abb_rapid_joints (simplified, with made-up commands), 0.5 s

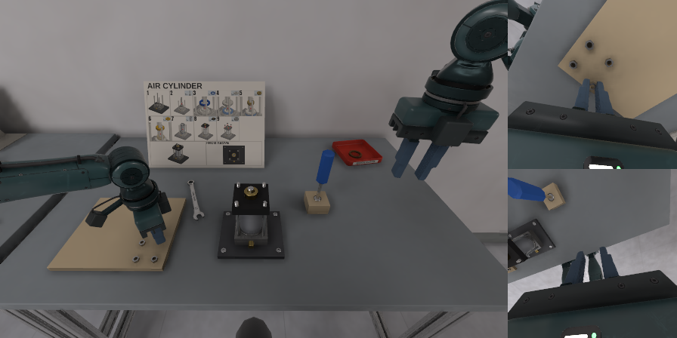R joints 102 58 -80 107 102 -107 -119, 420 -273 256, 0 0 -100, -17 -99 0, 28. L joints 90 51 -104 107 85 -76 -4, 437 228 43, 0 0 -100, 87 50 0, 12. Torso joints 356. Base. Head 0 38. Camera 116 0 497, 79 0 -62, 0 -100 0
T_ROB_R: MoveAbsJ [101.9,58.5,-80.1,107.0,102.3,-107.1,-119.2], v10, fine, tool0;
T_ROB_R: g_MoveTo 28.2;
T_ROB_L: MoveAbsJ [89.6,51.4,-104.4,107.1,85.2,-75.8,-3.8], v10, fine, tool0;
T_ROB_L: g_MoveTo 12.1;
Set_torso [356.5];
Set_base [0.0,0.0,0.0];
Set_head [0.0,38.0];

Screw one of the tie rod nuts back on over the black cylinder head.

T_ROB_R: MoveAbsJ [102.3,58.3,-80.0,106.7,102.6,-107.5,-119.2], v10, fine, tool0;
T_ROB_L: MoveAbsJ [98.8,43.9,-100.0,108.5,94.8,-84.4,46.1], v200, fine, tool0;
T_ROB_L: g_MoveTo 0.3;
Set_torso [353.2];
Set_base [0.1,0.0,0.0];
Set_head [0.1,37.9];
